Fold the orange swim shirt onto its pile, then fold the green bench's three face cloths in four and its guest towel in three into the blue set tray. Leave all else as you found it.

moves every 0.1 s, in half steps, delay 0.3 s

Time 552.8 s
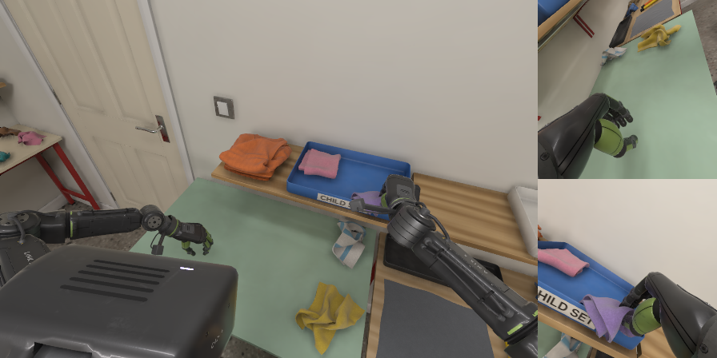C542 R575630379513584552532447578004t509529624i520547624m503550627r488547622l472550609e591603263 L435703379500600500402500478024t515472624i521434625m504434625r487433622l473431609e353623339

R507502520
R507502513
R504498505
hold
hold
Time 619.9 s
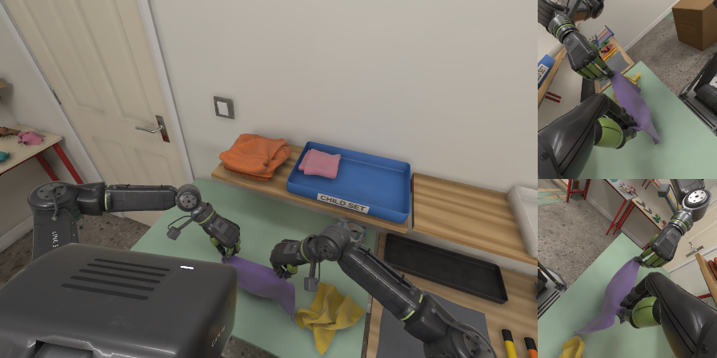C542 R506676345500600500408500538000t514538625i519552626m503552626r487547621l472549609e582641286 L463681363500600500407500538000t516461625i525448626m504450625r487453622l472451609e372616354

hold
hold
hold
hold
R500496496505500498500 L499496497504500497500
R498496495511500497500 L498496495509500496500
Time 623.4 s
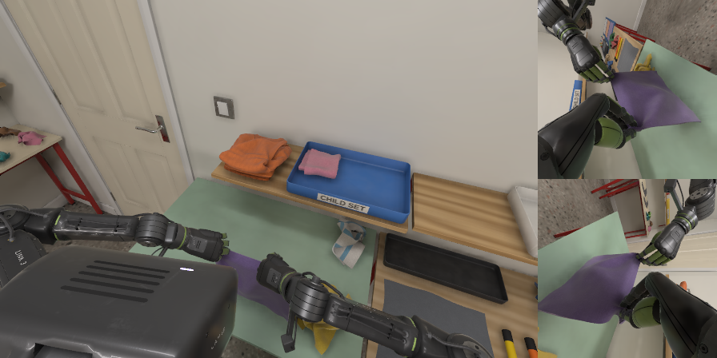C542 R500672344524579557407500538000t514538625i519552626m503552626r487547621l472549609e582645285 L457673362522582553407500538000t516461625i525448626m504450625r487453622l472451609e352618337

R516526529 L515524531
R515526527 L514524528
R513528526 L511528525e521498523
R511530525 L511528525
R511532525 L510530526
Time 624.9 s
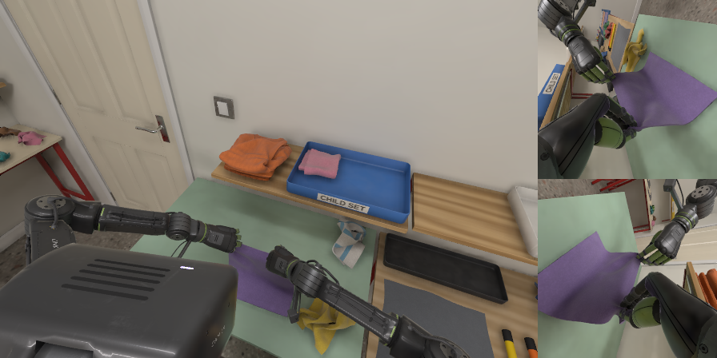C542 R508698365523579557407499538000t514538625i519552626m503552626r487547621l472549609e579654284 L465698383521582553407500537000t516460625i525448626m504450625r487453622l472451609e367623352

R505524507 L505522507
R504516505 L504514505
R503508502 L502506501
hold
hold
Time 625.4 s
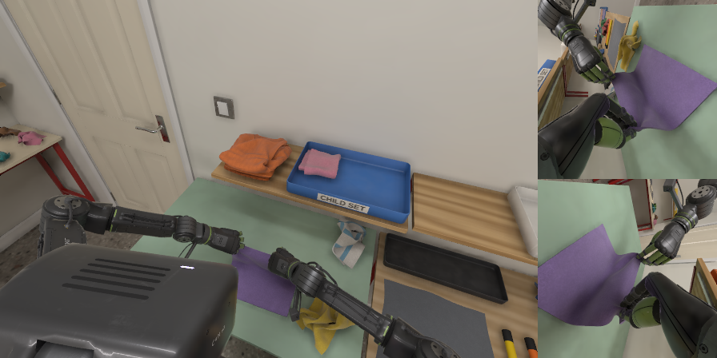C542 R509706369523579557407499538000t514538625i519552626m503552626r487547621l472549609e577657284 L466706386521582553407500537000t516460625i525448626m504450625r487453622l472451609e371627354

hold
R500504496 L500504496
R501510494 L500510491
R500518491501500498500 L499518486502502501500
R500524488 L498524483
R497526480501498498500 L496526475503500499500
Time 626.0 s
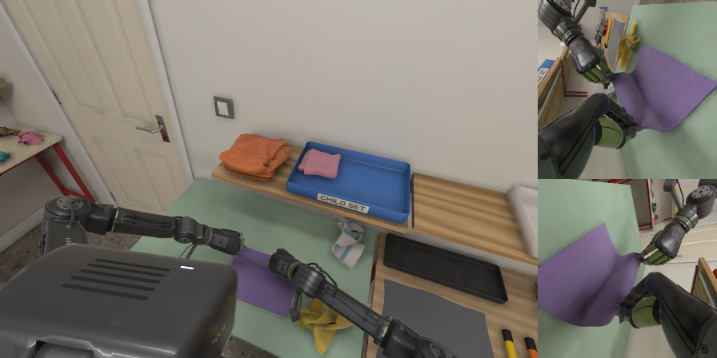C542 R509707368523579557407499538000t514538625i519552626m503552626r487547621l472549609e577658283 L466707386521582553407500537000t516460625i525448626m504450625r487453622l472451609e371628354

R495524472503496499500 L494524469504496497500
R494522469504496497500 L491524467505496498500
R494522469504496497500 L491522467505496498500
R492522468 L491520467505496498500
R493522467 L491520467
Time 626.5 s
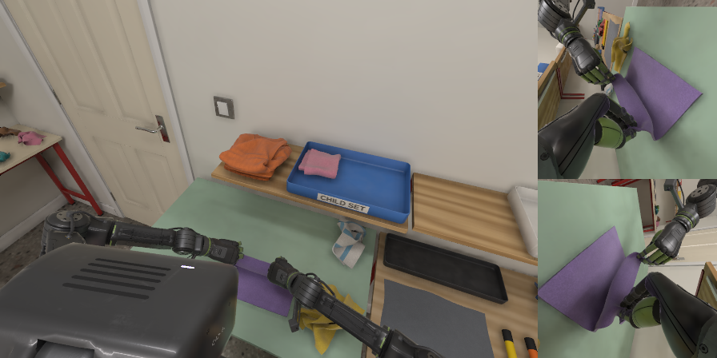C542 R508714363523578559407500536000t514538625i519552626m503552626r487547621l472549609e576663279 L464714380522580555407500537000t516460625i525448626m504450625r487453622l472451609e367639349

R493518467502500501500 L492520466
R491516467 L491518467
R492516468 L491516467
R493514471 L492514470
R494510478 L492510477
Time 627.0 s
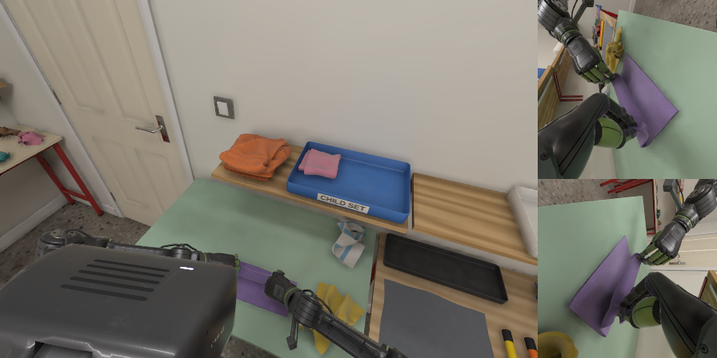C542 R505720354522577560406500535000t514538625i519552626m503552626r487547621l472549609e576668273 L461721371521579558406500535000t516460625i525448626m504450625r487453622l472451609e363647343

R495506484 L495506484
R499504490 L499502490
L500500496
hold
hold
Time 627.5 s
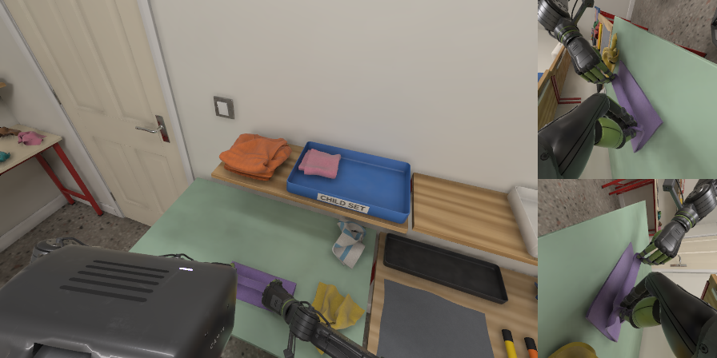C542 R504723350522577560406500535000t514538625i519552626m503552626r487547621l472549609e575671269 L460723366521579558406500535000t516460625i525448626m504450625r487453622l472451609e361650340

hold
Rt503520492i501488496m501495497r500503501l499503501 Lt501482493i495511496m500503498r500497500l500497501
Rt502505497i502502499m501506499r500508500l498511501 Lt500496497i496500499m500493499r500490500l499489501
Rt501490499i501513500m501509498r500518501l499518501 Lt499510500i497488500m500490499r500479502l499482501
Rt501486500i500516500m500515500r500515500l500518500 Lt500513500i499486500m500486500r500485501l501483500
Rt501485500i500516499m500513500r501509499l501511499 Lt501515501i499483500m500488501r501493499
Rt500493500i500507499r500508500l502506499 Lt500507500i500493499m500493501r500496498
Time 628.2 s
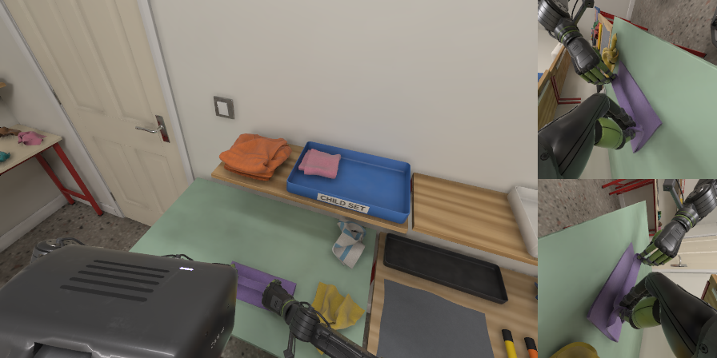C542 R504723350522577560406500535010t515534624i521559626m504559625r487560622l471563610e575671269 L460723366521579558406500535008t515464624i521442626m504442624r487438623l471437610e361650340

Rm500503500 Lt500502500i500499499r500497499
Ri500499500 Lt500499500l500499499
Rr500501500
hold
R498496495 L498496495
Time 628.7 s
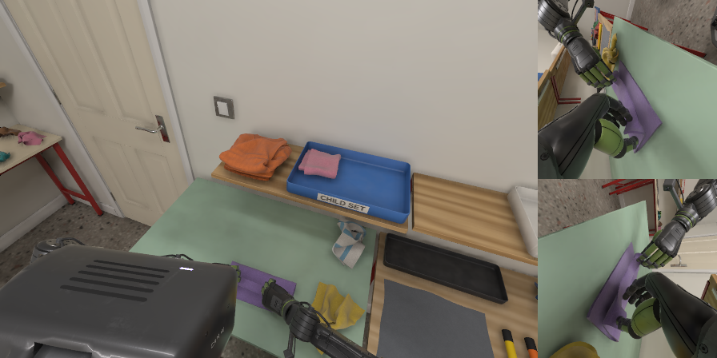C542 R504723350522577560406500535031t515524624i521569625m504570625r487570622l473572609e575671269 L460723366521579558406500535027t515474625i521432625m504433625r487432621l473430609e361650340

R498492487 L495492488
R498484483497500501500 L491486483497500501500
R498478478492500502500 L489478482495498502500
R500474479486500504500 L488474484489498503500
R503472483481500505500 L490472485483500506500
R503470486478500506500 L491470488483500506500
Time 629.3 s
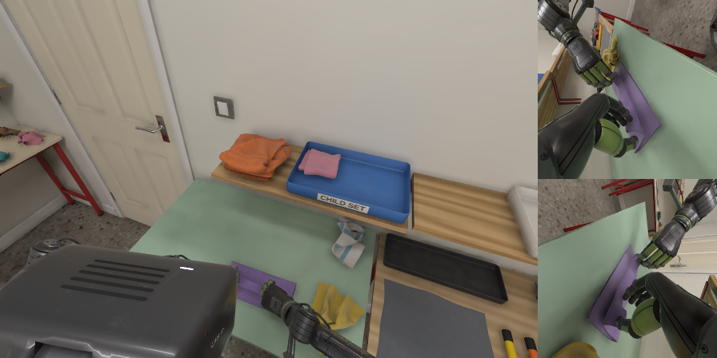C542 R503720347521578558406500535031t515524624i521569625m504570625r488570622l473572609e576669268 L458720364521580556406500535027t515474625i521433625m504433625r487432621l473430609e359648339

R505470487478500506500 L491470488483500506500
R502474488482500508500 L490474490483500506500
R501480489485500506500 L494478490486500504500
R499486493492500502500 L497486494492500502500
R500492496 L497494496
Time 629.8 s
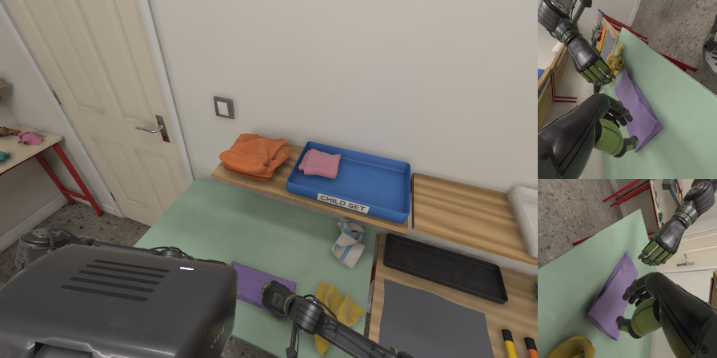C542 R504714343517588544406501535031t515524624i521569625m504570625r488570622l473572609e580661273 L455714361516588544406500534027t515474625i521433625m504433625r487432622l473430609e358638341

R501498498499500502500
R501498498
hold
Rt500497500i500503500m500503500r500503500l500503500
R503504504496500500500i500504500r500504500l500504500
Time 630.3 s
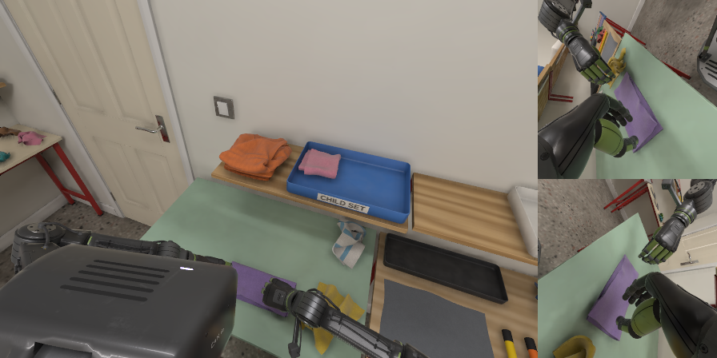C542 R504712342515591539406500534031t515524624i521569625m504570625r488570622l473572609e581659273 L454712360515591540406500534027t515474625i521433625m504433625r487432622l473430609e358636342

R503510511489500503500i500503500r500503500
R505514519483500506500
R508518527477502508500e494478536
R510522531475502509500
R508522530474502510500
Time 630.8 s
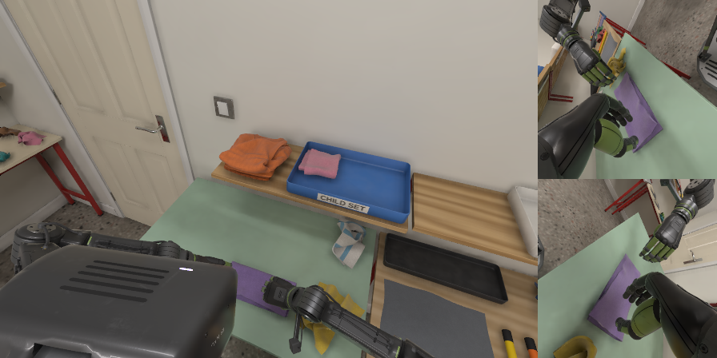C542 R505715345512595530406501535037t515521624i521573625m504573625r488573622l473575609e581658277 L454712360515591540406500534027t515474625i521433625m504433625r487432622l473430609e358636342

R508524527474502510500
R507528524474504510500
R504528518479504509500
R503522511484502507500
R503514504491500504500
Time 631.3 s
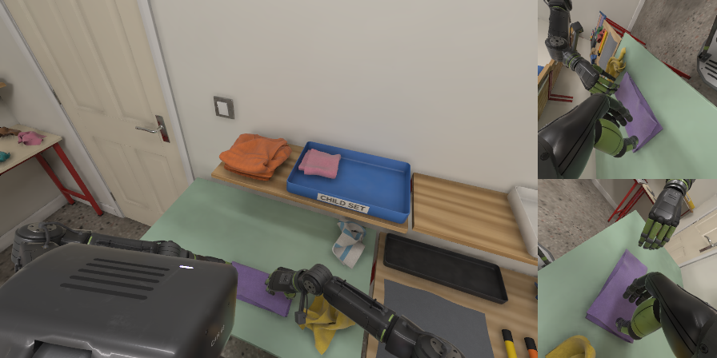C542 R506722352504600508407501537037t515521624i521573625m504573625r488573622l473575609e576656287 L454712360515591540406500534027t515474625i521433625m504433625r487432622l473430609e358636342

R502504501
hold
R501498498500502500500
hold
R499498497500500500500
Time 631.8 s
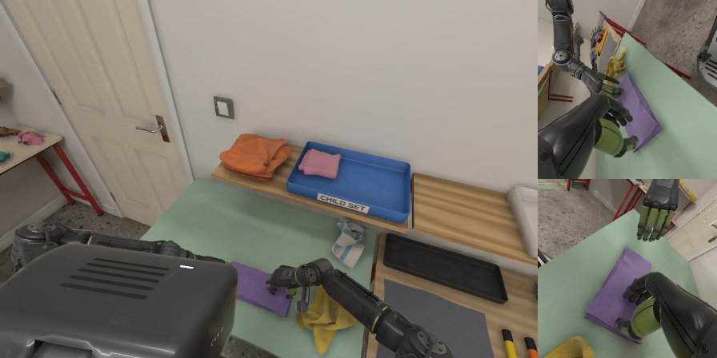C542 R507725353500600500407500537037t515521624i521573625m504573625r488573622l473575609e573657289 L454712360515591540406500534027t515474625i521433625m504433625r487432622l473430609e358636342

hold
R501502498
R501510498
R502516497
R502518497
R501514498
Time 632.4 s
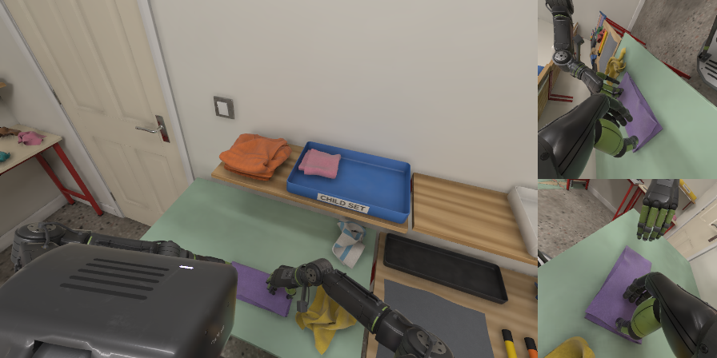C542 R507726353500600500407500538037t515521624i521573625m504573625r488573622l473575609e573658289 L454712360515591540406500534027t515474625i521433625m504433625r487432622l473430609e358636342

R501510498
hold
R502506497
hold
hold
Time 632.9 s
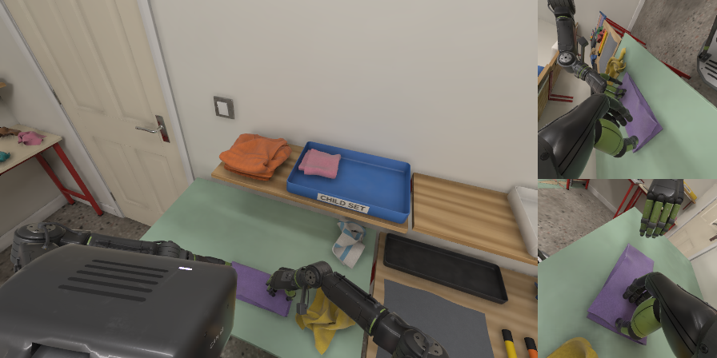C542 R506729353500600500407500538037t515520624i521572625m504572625r488573622l473575609e572659289 L454712360515591540406500534027t515474625i521433625m504433625r487432622l473430609e358636342

Ri500501501m500501501
Ri500502501
Rt500501501
hold
Rt500503500i500498500m500498500r500497500l500498500
R502506497t500507500i500494500m500495500r500495500l500495500
Rr500495500
R502504497i500494500m500495500r500495500l500495500
Rt500507500i500493500m500495500r500495500l500495500
Rt500507499i500493499m500495500r500495500l500495500
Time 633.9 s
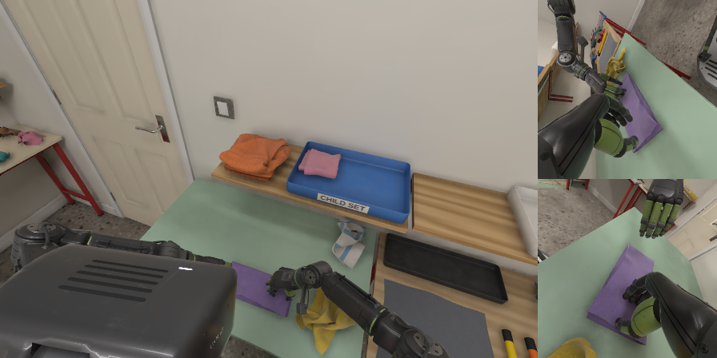C542 R506729353500600501407500538031t515523625i521569626m504570625r488570622l473572609e572659289 L454712360515591540406500534027t515474625i521433625m504433625r487432622l473430609e358636342

Rt500507499i500492499m500495500r500495500l500495500
R503504495t500508499i500493499m500495500r500495500l500495500
Ri500494500m500495500r500495500l500495500
Rt500506500i500494500m500494500r500494500l500495500
Rt500506499i500492499m500494499r500494500l500495500
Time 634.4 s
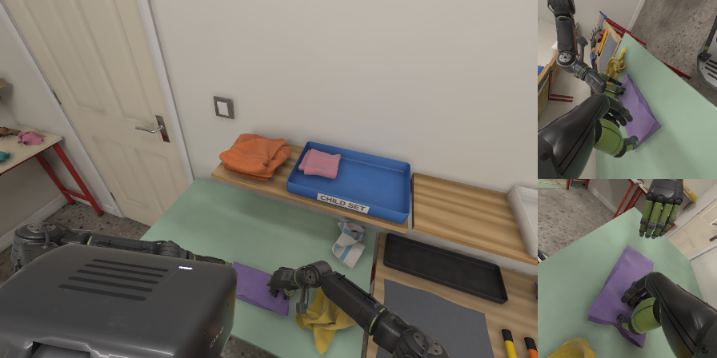C542 R506728353500600501407500538017t515530625i521561626m504563626r488561622l473564609e572659289 L454712360515591540406500534027t515474625i521433625m504433625r487432622l473430609e358636342

Rt500507499i500491499m500493499r500494500l500495500
Rt500507499i500492499m500494499r500494500l500495500
Ri500493499m500495500r500494500l500495500
Rt500503500i500493498m500495500r500495500l500495500
Rt500502500i499496499m500494500l500495500
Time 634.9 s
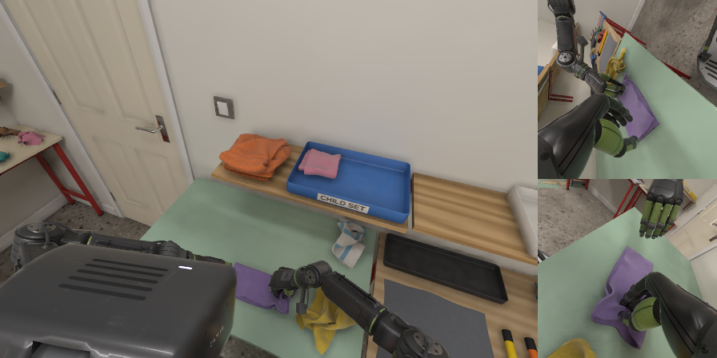C542 R506728353500600501407500538005t515535625i521554626m504556625r487553622l472557609e572659289 L454712360515591540406500534027t515474625i521433625m504433625r487432622l473430609e358636342

Rt500502499m500494499
R505506496t501507498i499496498m500498498
Rt501512497i500493498m500498498
Rt502516496i499491497m500497498
Rt502516495i499490496
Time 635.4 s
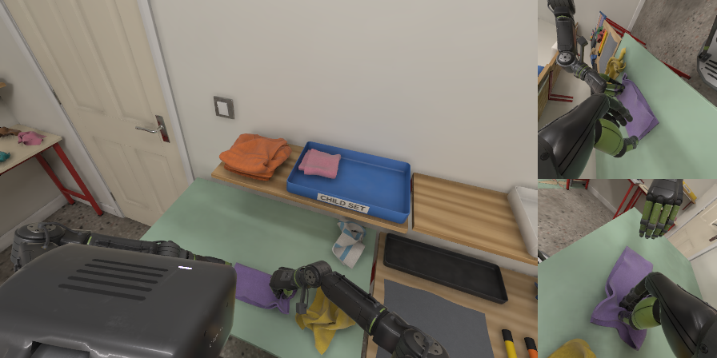C542 R506728353500600501407500538002t514534625i521552626m504551626r487547622l472549609e572659289 L454712360515591540406500534027t515474625i521433625m504433625r487432622l473430609e358636342

R502504497t502522492i498486495m501495498
R502502497t503525490i498485494m501494497
Rt503525490
R502502497i499485494
R502500497i501485494
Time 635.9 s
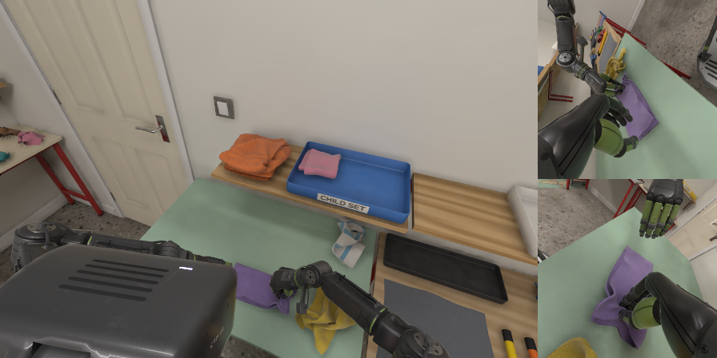C542 R506728353500600500407500538000t514536625i519551626m504551625r487547622l472549609e572659289 L454712360515591540406500534027t515474625i521433625m504433625r487432622l473430609e358636342

hold
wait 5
R499494497
R499488497
R497482498499500502500
R496476500
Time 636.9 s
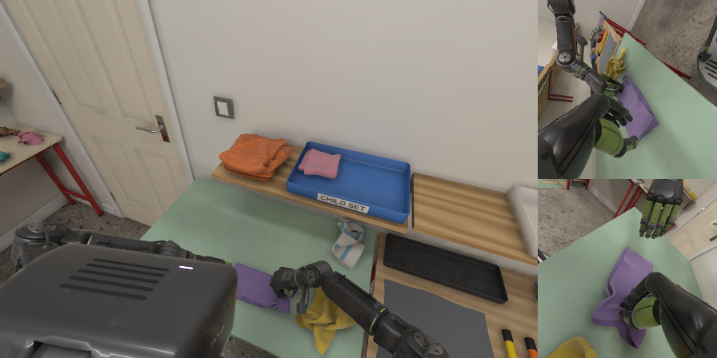C542 R506728353500600500407500538000t514536625i519551626m504551625r487547622l472549609e573659289 L454712360515591540406500534027t515474625i521433625m504433625r487432622l473430609e358636342

R495472502
R495472502
R496476500
R497482498
R498490499
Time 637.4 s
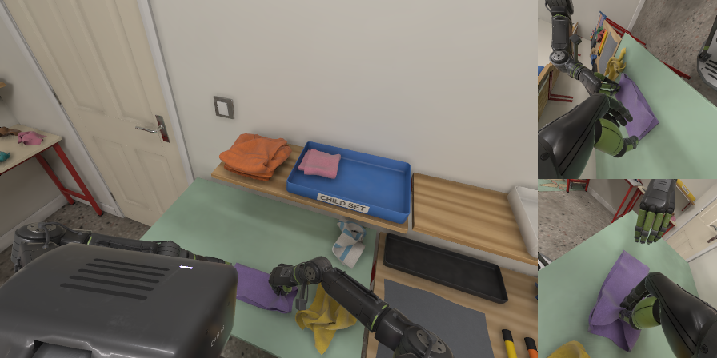C542 R505722354500600500407500538000t514536625i519551626m504551625r487547622l472549609e573657290 L454712360515591540406500534027t515474625i521433625m504433625r487432622l473430609e358636342

hold
hold
hold
R505512496
R510526494
R514532492
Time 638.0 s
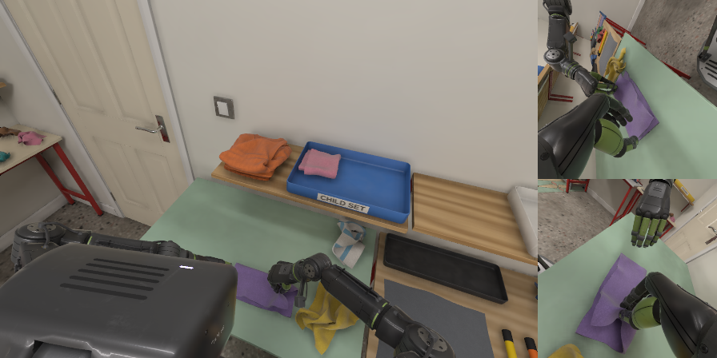C542 R504720354500600500407500538000t514536625i519551626m504551625r487547622l472549609e573656290 L454712360515591540406500534027t515474625i521433625m504433625r487432621l473430609e358636342

R513530493
R509518496
hold
hold
hold
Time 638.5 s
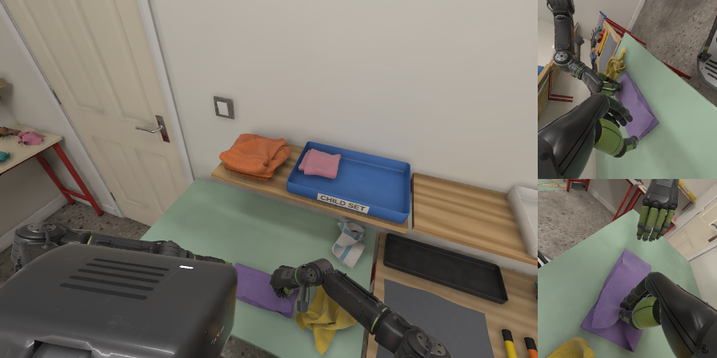C542 R507727353500600500407500538000t514536625i519551626m504551625r487547622l472549609e573659288 L454712360515591540406500534027t515474625i521433625m504433625r487432622l473430609e358636342

Rt503513495i501496498m500503499r499509501l498508502
Rt501491499i503518502m500518501r499523502l497523502
Rt501475500i502529500m500529501r499531501l500531500
Rt501471500i501529499m500523500r500526499
R499498497t500481500m500513499r501514498l501513499
Ri500507499m500507499r501507498l502507499
